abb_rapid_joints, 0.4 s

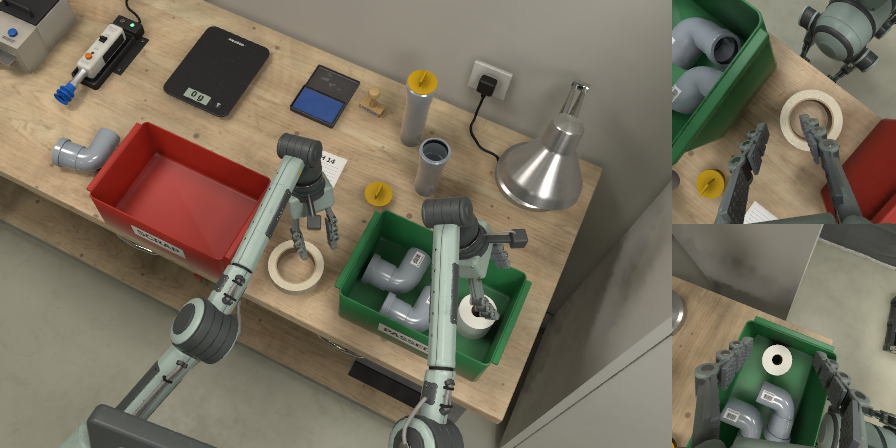R joints 129 13 -125 43 -78 108 -86, 681 -283 192, 9 -49 -86, -98 -17 0, 88. L joints 123 -21 140 37 57 108 49, 654 56 84, -19 -24 -95, -77 64 0, 48. Torso joints 243. Camera 120 -221 1376, 41 18 -89, 45 -89 2
T_ROB_R: MoveAbsJ [129.3,12.7,-124.7,42.5,-78.4,108.3,-85.7], vmax, fine, tool0;
T_ROB_R: g_MoveTo 88.4;
T_ROB_L: MoveAbsJ [123.2,-20.8,140.4,36.9,56.9,107.5,48.6], vmax, fine, tool0;
T_ROB_L: g_MoveTo 48.1;
Set_torso [242.8];

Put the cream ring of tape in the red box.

T_ROB_L: MoveAbsJ [121.2,-21.0,140.5,34.2,55.4,109.2,40.9], vmax, fine, tool0;
